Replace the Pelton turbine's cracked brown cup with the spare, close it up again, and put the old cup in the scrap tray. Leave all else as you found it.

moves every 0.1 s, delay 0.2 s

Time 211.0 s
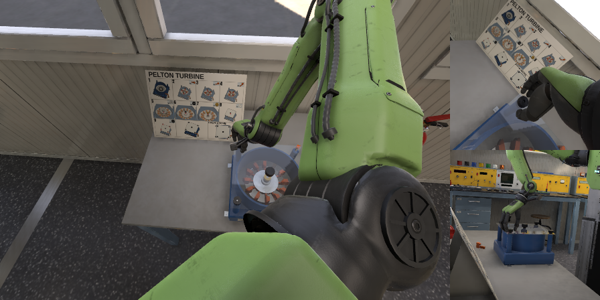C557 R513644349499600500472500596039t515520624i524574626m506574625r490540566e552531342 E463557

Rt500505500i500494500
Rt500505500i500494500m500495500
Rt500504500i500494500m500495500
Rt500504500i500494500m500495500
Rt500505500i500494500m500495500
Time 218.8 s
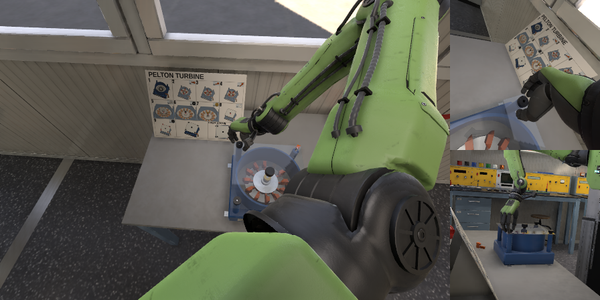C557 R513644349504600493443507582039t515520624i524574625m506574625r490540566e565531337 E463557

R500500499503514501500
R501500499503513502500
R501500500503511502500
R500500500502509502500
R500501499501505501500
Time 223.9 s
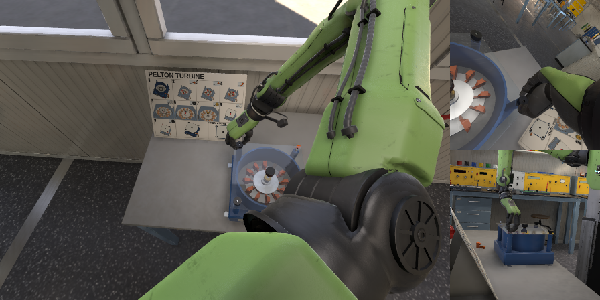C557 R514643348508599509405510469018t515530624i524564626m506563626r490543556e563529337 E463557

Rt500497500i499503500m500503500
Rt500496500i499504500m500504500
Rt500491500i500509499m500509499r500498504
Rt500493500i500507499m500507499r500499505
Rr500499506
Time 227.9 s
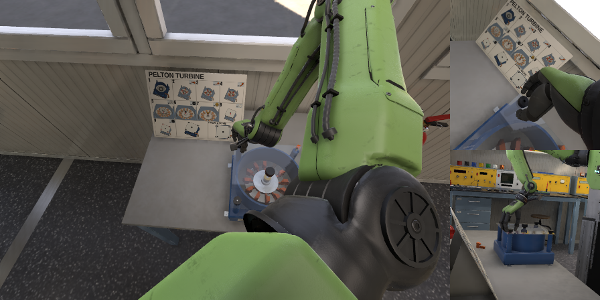C557 R513644349499600500472500596039t515520624i523574626m507574625r490541566e552531342 E463557

Rt500505500i500494500m500495500
Rt500504500i500494500m500495500
Rt500504500i500494500m500495500
Rt500504500i500494500m500495500
R500500500t500505500i500499500m500495500
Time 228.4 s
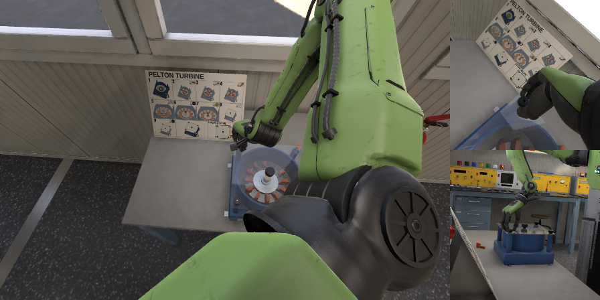C557 R513644349499600500472500596024t515526624i523565626m507566625r490541566e552531342 E463557

Rt500505500m499500500
Rt501507498i499494498m499497498
Rt501514496i499489497m499493497r500500497
R500500500500499499500m500492497
R500500500499496498500t501514496i499489497m500492498r500500497
R500500500498493498500t501515495r500500497
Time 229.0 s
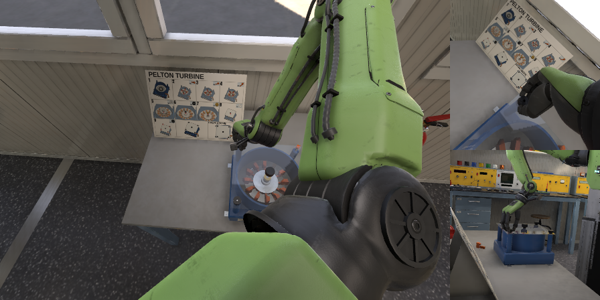C557 R513644349499600500472500596019t515530624i524563626m506564625r490541564e552531342 E463557

R500499500498490498500i498490497m500493497
R499500500497488498500t501518494i497489496m500492496r500500497
R499500500497487498500i497488496m500491496r500501497
R500500500497486499500t502520494
R500500500497484500500t501517495i498490497m500493498r500501498
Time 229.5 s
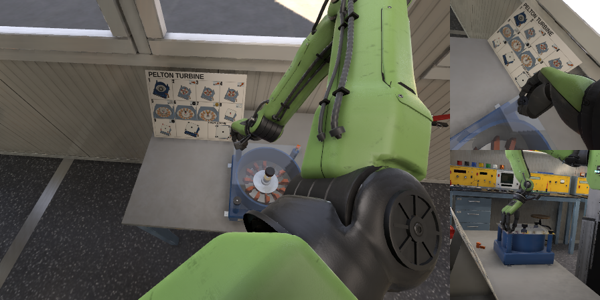C557 R513644349504600496455505589018t515530624i524562625m506563625r490541559e559530339 E463557

R500499500497483501500t502519494i498489497r500501498
R501500499498483502500t502521493i498488496m500491497
R501500499499483502500r500501499
R501500499500482502500i498487496
R501500499501481502500
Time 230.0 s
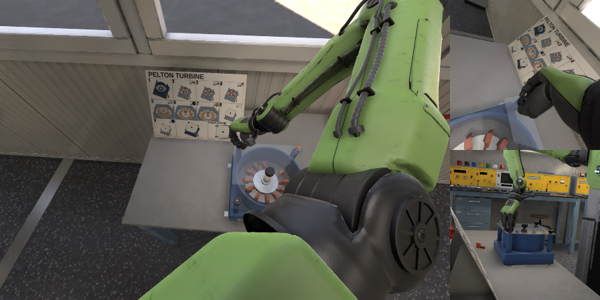C557 R513644349503600493430507571018t515530624i524562626m507563625r490543556e572533334 E463557

R501500499502481502500
R500500499502481502500
R500500499502480500500
R500500499503480499500
R500499499503481499500
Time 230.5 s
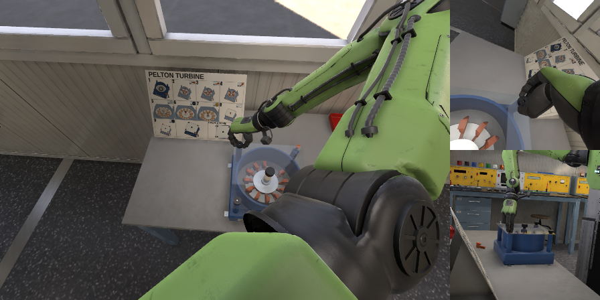C557 R513644348502600497410503543018t515530624i524562626m507563625r490543556e579536330 E463557

R500499499502481499500
R500498499502481498500t501514496i498490497m499493497
R500498499502482498500t501516495i498489496m499492496
R500498499501483498500t502518494i498487496m499490496
R499497499501484497500t502520493i497486495
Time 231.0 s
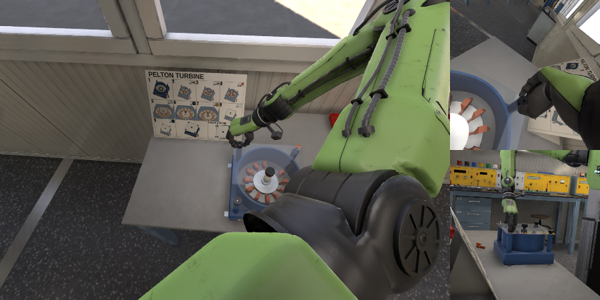C557 R514643348504600503401504510018t515530624i524562626m506564625r490543556e575534332 E463557

R499497500502484497500m500489495
R499497500502485497500
R499497500501486497500
R499498499501488498500
R499498500501489498500
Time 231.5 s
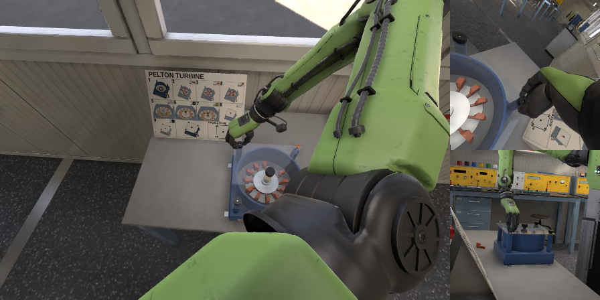C557 R514643348507600507402508482018t515531624i524563626m506564626r490543556e567530336 E463557

R499498500501491498500
R499498500501495499500
hold
hold
Rt502514495i498489496m500491496
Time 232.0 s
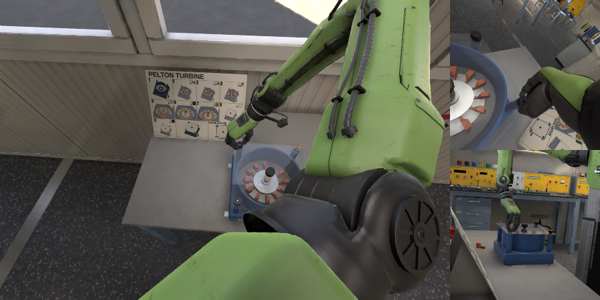C557 R514643348508599509405510469018t515531624i524563626m506564626r490543556e564529337 E463557

Rt501505499i499496499m500497499
Rt500499500i500501500m500501500
Rt500498500i500502500m500502500
R499499500500500499500t500497500i500503500m500503500
Rt500496500i500504500m500503500
R499500500t500492500i500510499m500508499r500498504
Ri500507499m500506499r500497506
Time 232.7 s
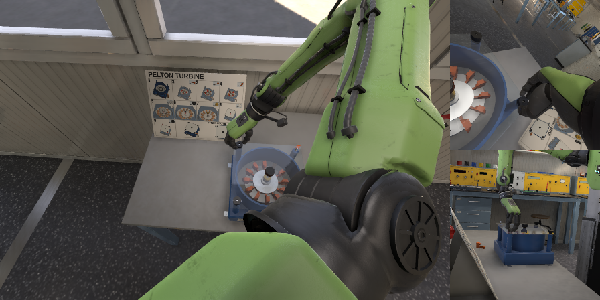C557 R514643348508599509405511469024t514528624i524566626m506567626r490543556e562528338 E463557

Rt501495500r500497507
Rr500499506
hold
R500500500500504501500
R500500500500508501500
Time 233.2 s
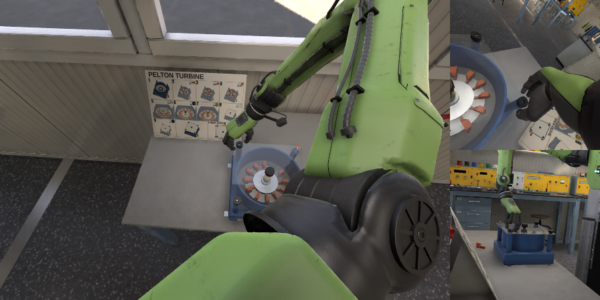C557 R514643348509599509405511469039t515520624i524574625m506574625r490540564e562528338 E463557

R501500500499510502500r500500501
R501500500499511502500
R500500500499513502500
R500500500499515502500
R500501500499516502500
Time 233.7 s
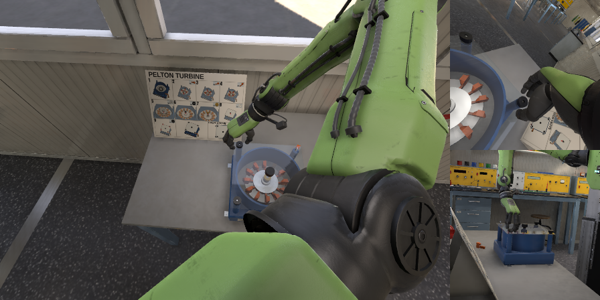C557 R514643348507600506402508485039t515520624i524574625m506574625r490540566e568530336 E463557

R500501500499516502500
R500502500498517502500
R500502500498517502500
R500501501498518502500
R500500501498519502500
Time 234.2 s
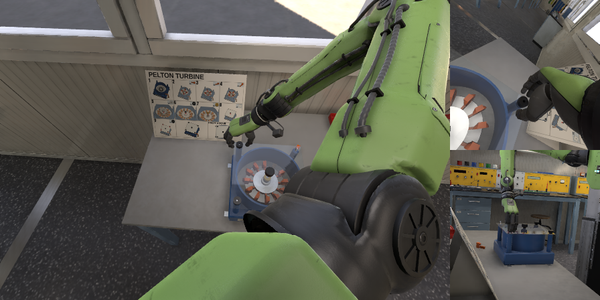C557 R514643348505600502401504514039t515520624i524574625m506574625r490540566e575534332 E463557

R500500500498519501500
R500500500498519501500
R500500500498519500500
R500500500498519499500
R500500500498519498500
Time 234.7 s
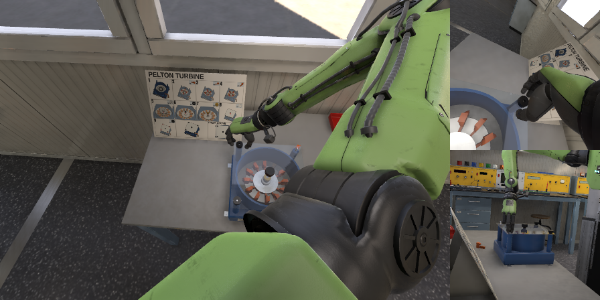C557 R513644349502600497412503547039t515520624i524574625m506574625r490540566e579536331 E463557

R499500501498519497500
R498500500499518497500
R499500500500518497500
R500500500501517498500
R500500499502516499500
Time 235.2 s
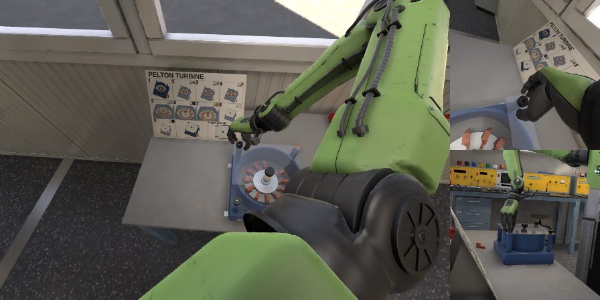C557 R513644349504600493433508574039t515520624i524574625m506574625r490540566e569532335 E463557

R500500499503515500500
R500500499503515500500
R500500500503514501500
R499500499503512502500
R500500499503511502500
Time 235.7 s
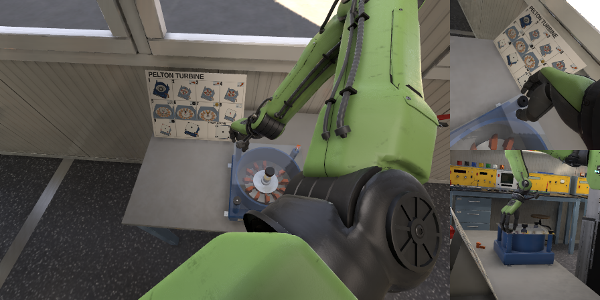C557 R513644349503600496458505590039t515520624i524574625m506574625r490540566e557530340 E463557

R501500499503509502500
R501500499501505501500
R500500500
R500500500500500500500
Rt500504500i500496500m501496500
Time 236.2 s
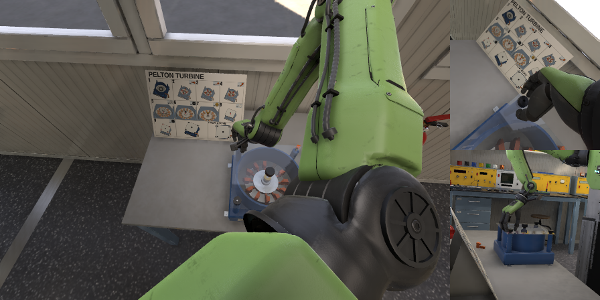C557 R513644349499600500472500596039t515520624i524574625m506574625r490540566e552531342 E463557

Rt500505500i500495500
Ri500495500m500495500
Rt500504500i500495500m500495500
Rt500504500i500495500m500495500
Ri500495500m500495500
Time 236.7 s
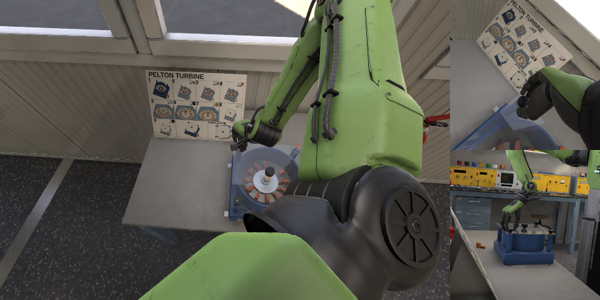C557 R513644349499600500472500596028t515525624i524568625m506568625r490540566e552531342 E463557

Rt500504500i500495500m500495500
Rt500504500i500499500m500495500
Rt500503499i499498499m500499499
R500500500499497499500t501511497i499494498m500496498r500501498
R499500500498493498500t501515496i499491498m499494497r500500497
R499500500498490497500t501514496r500500497
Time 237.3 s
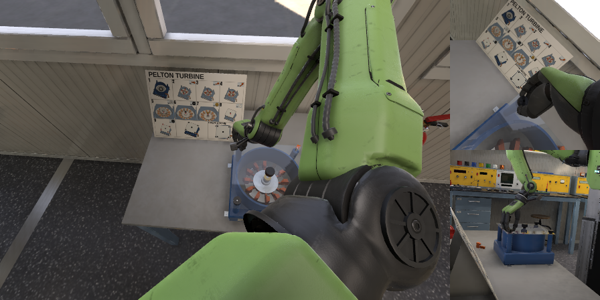C557 R513644349499600500471500596021t515529624i524564625m507564625r490540566e553531342 E463557

R499500500497488498500t501514496m500493498r500500497
R499500500497486498500t501514496r500500497
R500499500497485499500t501515496i498491498r500500497
R500499500497485500500i498492497r500500497
R500500500497484501500t500516495i498491497r500501497
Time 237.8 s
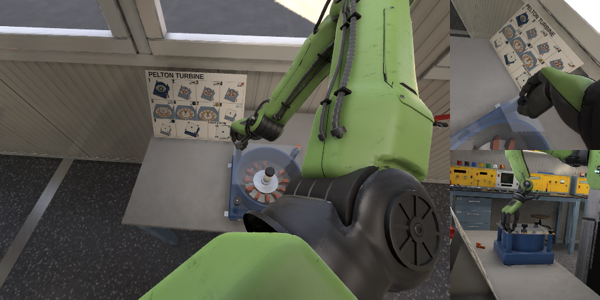C557 R513644349504600496452506587018t516530624i524563626m506562625r490540561e561530339 E463557

R500500500498483502500m500493497r500501497
R500500500499483502500
R500500499500482503500t500518494i498490497r500501498
R500500499501481503500t500519494m499492497
R500499499502481502500t500520493i498489496r500501499
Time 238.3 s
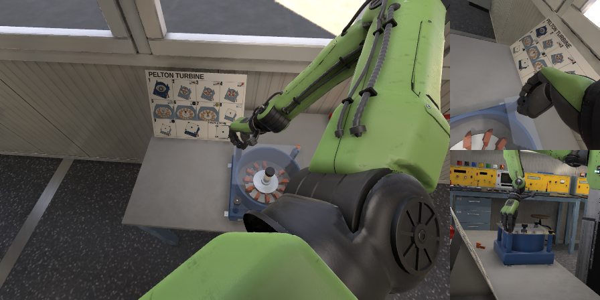C557 R513644349504600493430507571018t516530624i524563625m506562625r490541557e572533334 E463557

R500499499503481501500r500501500
R500500499503481500500i498488496m500491496
R500500499502481500500t499519493
R500499499502481499500
R500499499502481499500
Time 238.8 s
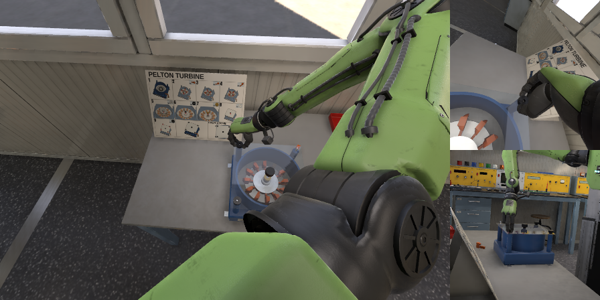C557 R513644348503600498408503540017t517531624i524563625m505562625r490543556e578536331 E463557

R499498499502481498500
R499498499502482498500
R499497499502483498500
R499497499502483498500
R499497499501484498500
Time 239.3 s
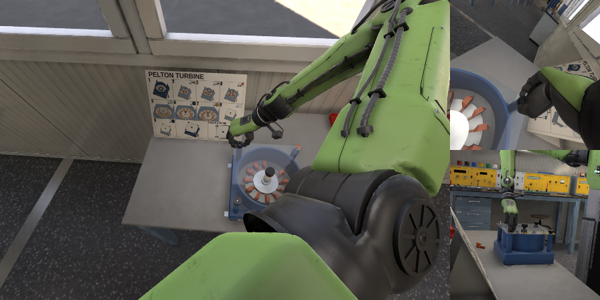C557 R514644348505600503400504507017t516531624i524563626m505563625r490543556e574533333 E463557

R499497499501485497500
R499498499501487497500
R499498499501488498500
R499498499501489498500
R499498499501491498500
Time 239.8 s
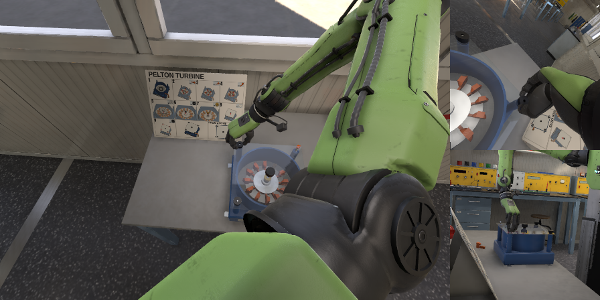C557 R514643348507599507402509480017t515531624i524564626m505563625r490543556e566530336 E463557

R499498499501495499500
R499498499500498499500
hold
Rt501517494m500488495
Rt501513496i498490497m500491496
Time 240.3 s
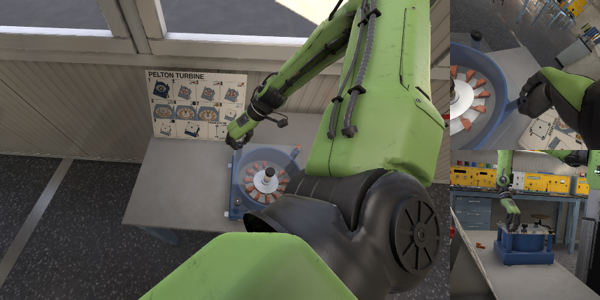C557 R514643348508599509406510469017t514532624i524564626m505564626r490543556e563529337 E463557

Rt500505499i499497499m500497499
Rt500499500i500501500m500501500
Rt500498500i500502500m500502500
Rt500497500i500503500m500503500
R499499500t500496500i500504500m500504500
Rt501492500i500508500m500508500r500498504
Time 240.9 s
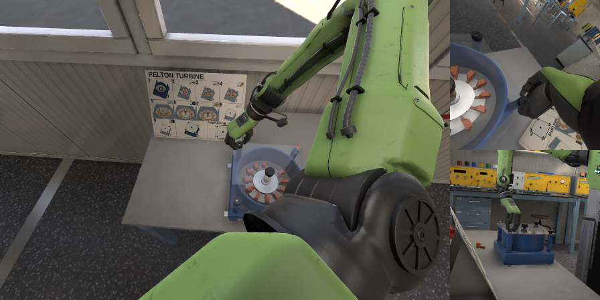C557 R514643348508599509406511469023t514529624i524566626m505567626r490543556e562528338 E463557

Rm501506499r500497506
Rr500498507
Rr500499506
Rr500500504
R499500500500504501500
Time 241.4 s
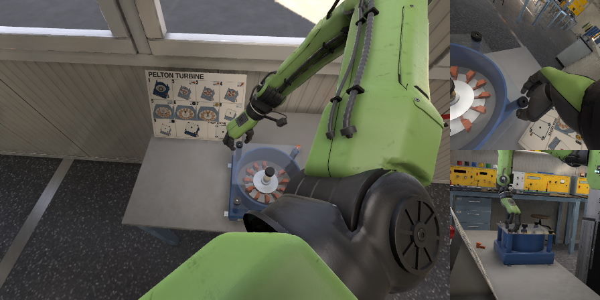C557 R514643348509599509405511469038t515521624i524574626m506574625r490540564e562528338 E463557

R500500500500508501500
R501500500499511502500
R501499500499512502500
R500500500499513503500
R500500501499514502500
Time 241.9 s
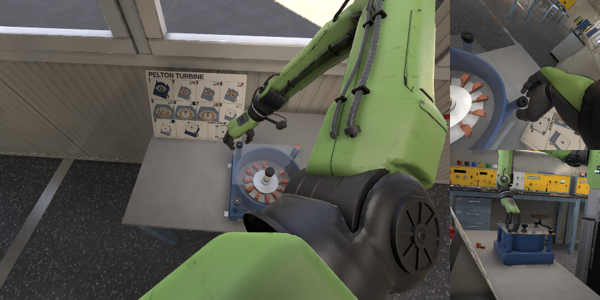C557 R514643348507600507402508483038t515521624i524574626m506574625r490540566e567530336 E463557

R500501500499515502500
R500501500499516502500
R500501500498517502500
R500501500498518502500
R500501501498518502500
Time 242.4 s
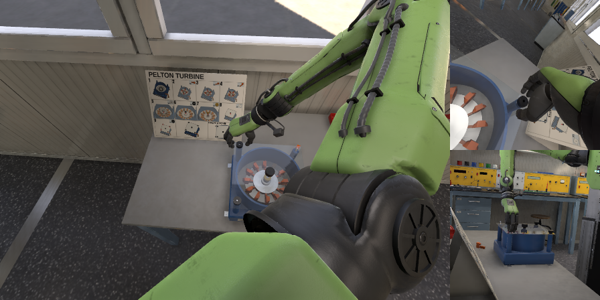C557 R514643348505600502401504511038t515521624i524574626m506574625r490540566e574533333 E463557

R500501500498518501500
R500501500498519501500
R499500500498519501500
R499500501498519500500
R500500501498519499500
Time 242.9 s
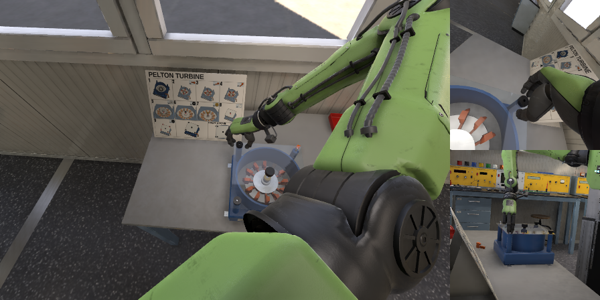C557 R513644348502600497410503544038t515521624i524574626m506574625r490540566e579536331 E463557

R499500500498519498500
R499500500498519498500
R499501500499518497500
R500501500500518497500
R499500499502517498500
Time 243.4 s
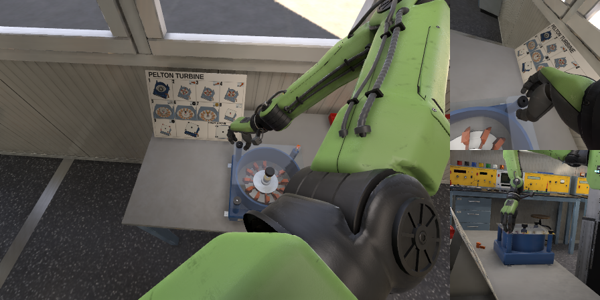C557 R513644349504600493431508572038t515521624i524574626m506574625r490540566e572533334 E463557

R499500499502517499500
R500500499503516500500
R500500499503514500500
R500500500503513501500
R500500500503512502500
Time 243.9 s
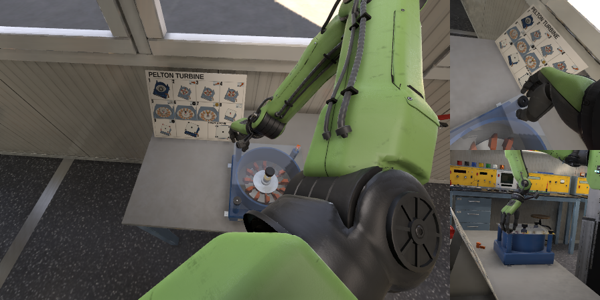C557 R513644349503600496455505589038t515521624i524574626m506574625r490540566e559530340 E463557

R500500499503511502500
R500500499503509502500
R500501499501506501500
R500500500500502501500
R500500500500500500500
